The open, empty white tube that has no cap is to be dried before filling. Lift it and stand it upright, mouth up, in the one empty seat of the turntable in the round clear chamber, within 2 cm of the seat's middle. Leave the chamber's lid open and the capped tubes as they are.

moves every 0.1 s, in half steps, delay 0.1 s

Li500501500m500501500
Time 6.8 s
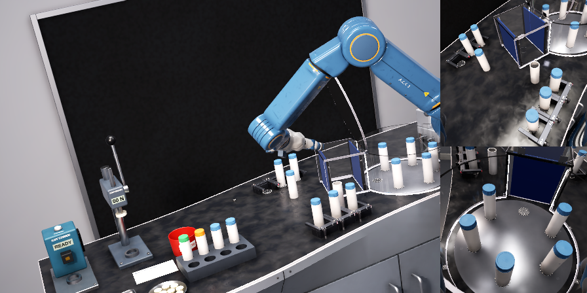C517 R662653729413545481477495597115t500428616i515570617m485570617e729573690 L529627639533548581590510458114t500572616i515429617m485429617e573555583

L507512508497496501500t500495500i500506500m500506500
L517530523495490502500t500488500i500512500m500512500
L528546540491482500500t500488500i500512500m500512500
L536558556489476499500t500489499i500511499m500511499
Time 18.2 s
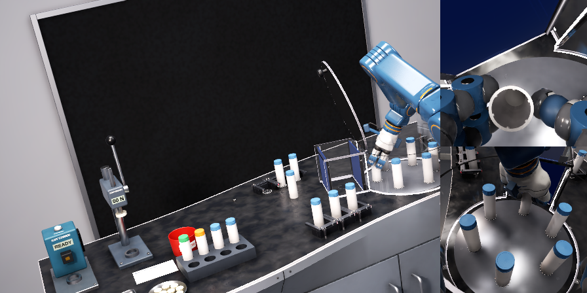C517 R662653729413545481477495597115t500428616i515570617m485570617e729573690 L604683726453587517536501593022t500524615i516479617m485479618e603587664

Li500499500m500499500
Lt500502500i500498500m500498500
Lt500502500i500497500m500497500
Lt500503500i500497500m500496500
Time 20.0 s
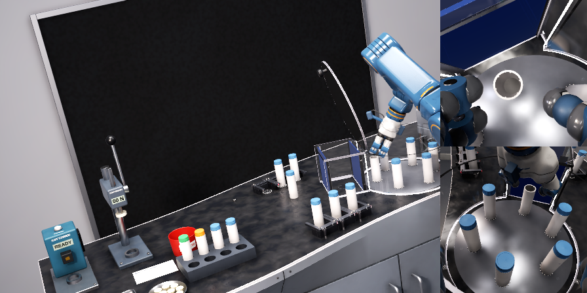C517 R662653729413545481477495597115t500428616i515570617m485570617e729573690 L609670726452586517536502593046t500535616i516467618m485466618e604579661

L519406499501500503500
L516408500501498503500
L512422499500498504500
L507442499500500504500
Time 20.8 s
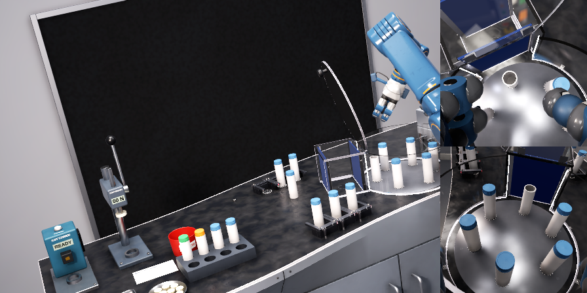C517 R662653729413545481477495597115t500428616i515570617m485570617e729573690 L614641726449584518536502593046t500535616i516467618m485466618e608567653

hold
hold
hold
hold
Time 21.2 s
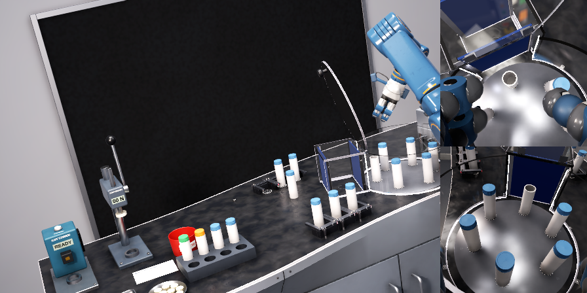C517 R662653729413545481477495597115t500428616i515570617m485570617e729573690 L614641726449584518536502593046t500535616i516467618m485466618e608567653

hold
L501498498
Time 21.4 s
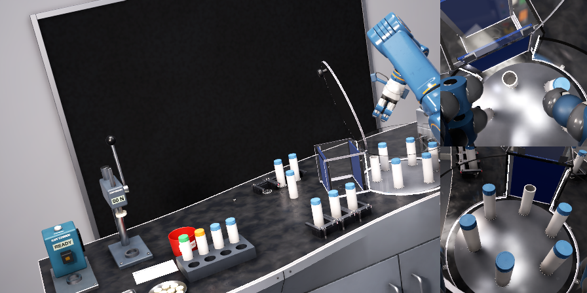C517 R662653729413545481477495597115t500428616i515570617m485570617e729573690 L614641726449584518536502593046t500535616i516467618m485466618e608567653

done
